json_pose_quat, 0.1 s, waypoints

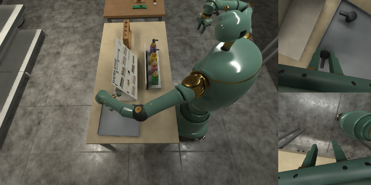R 361 -314 223, 0 0 -100, -94 35 0, 40. L 410 549 34, -18 -29 -94, -85 53 0, 23. Base. Camera -18 704 1071, 34 -30 -89, -70 -71 -3
{"right": {"position": [0.361, -0.314, 0.223], "rotation": [0.001, 0.570, -0.822, -0.001], "gripper": 0.040}, "left": {"position": [0.410, 0.549, 0.034], "rotation": [0.152, 0.477, -0.862, 0.084], "gripper": 0.023}, "base": [0.000, 0.000, 0.000]}

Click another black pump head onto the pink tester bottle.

{"right": {"position": [0.361, -0.314, 0.222], "rotation": [0.000, 0.573, -0.820, -0.001]}, "left": {"position": [0.406, 0.556, 0.055], "rotation": [0.151, 0.477, -0.862, 0.081], "gripper": 0.015}, "base": [0.001, 0.000, 0.001]}
